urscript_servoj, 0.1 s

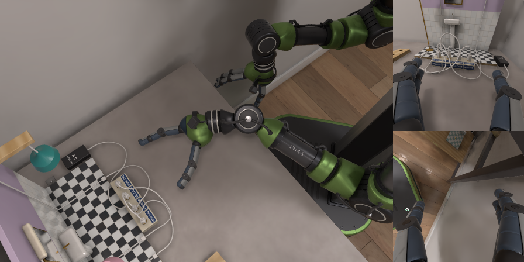R joints -23 -15 118 19 -110 30, 375 -61 677, 43 18 -88, 90 -14 41, 126, tips 0 -75 146, 12 74 147, -12 74 147. L joints -21 -16 114 -65 -39 159, 527 257 844, 58 80 -16, 81 -59 -3, 126, tips 0 75 145, 12 -74 146, -12 -74 147. Torso joints 496. Camera 379 499 1684, 9 -37 -92, -98 -20 -2
servoj([-0.4010, -0.2585, 2.0512, 0.3285, -1.9194, 0.5190]) # right
rq_move(0) # right
set_thumb([0.000, -0.075, 0.146]) # right
set_index([0.012, 0.074, 0.147]) # right
set_middle([-0.012, 0.074, 0.147]) # right
servoj([-0.3708, -0.2729, 1.9970, -1.1387, -0.6770, 2.7805]) # left
rq_move(0) # left
set_thumb([0.000, 0.075, 0.145]) # left
set_index([0.012, -0.074, 0.146]) # left
set_middle([-0.012, -0.074, 0.147]) # left
set_torso([0.496])

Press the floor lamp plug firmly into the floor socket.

servoj([-0.4086, -0.2847, 2.0739, -1.0508, -0.7420, 2.7053]) # left
set_thumb([0.000, 0.076, 0.145]) # left
set_index([0.012, -0.074, 0.147]) # left
set_middle([-0.012, -0.074, 0.146]) # left
